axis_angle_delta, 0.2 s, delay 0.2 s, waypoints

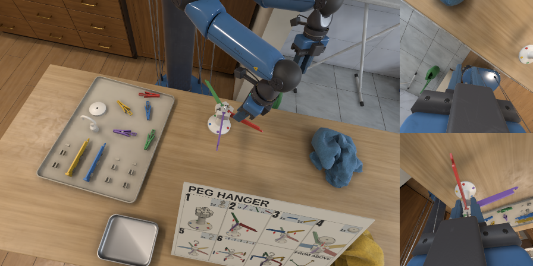R 533 66 956, -16 -18 -97, 72 -70 1, 22. L 416 320 992, 25 0 -97, 0 -100 0, 24. Camera 852 -205 1556, -41 19 -89, 24 97 9

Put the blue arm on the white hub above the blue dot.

right position: 0.5 -9.6 0.5; rotation: -0.06 -0.43 -0.90 15.3
left position: 0.0 -0.1 0.0; rotation: 0.08 0.99 -0.14 0.6
